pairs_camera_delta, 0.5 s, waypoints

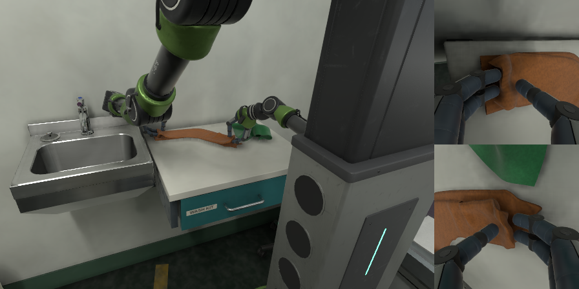R 69 -31 1123, -40 66 64, 71 67 -24, 17, tips 0 -19 145, 12 16 146, -12 16 146. L -258 -62 1160, 27 56 78, 91 -42 -2, 18, tips 0 20 145, 12 -15 146, -12 -16 146. Base. Camera 1337, 4 -89 -46

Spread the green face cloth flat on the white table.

R: position x=+4 y=+1 z=-2 rotation rx=+0.0 ry=+0.0 rz=-0.1 grip=+9 thumb thumb_x=+0 thumb_y=-4 thumb_z=+0 index index_x=+0 index_y=+5 index_z=+0 middle middle_x=+0 middle_y=+5 middle_z=+0 | L: position x=-5 y=+1 z=-1 rotation rx=-0.1 ry=-0.1 rz=+0.1 grip=+8 thumb thumb_x=+0 thumb_y=+3 thumb_z=+0 index index_x=+0 index_y=-6 index_z=+1 middle middle_x=+0 middle_y=-5 middle_z=+1 | base forward=+0 left=+0 turn_left=+0.0
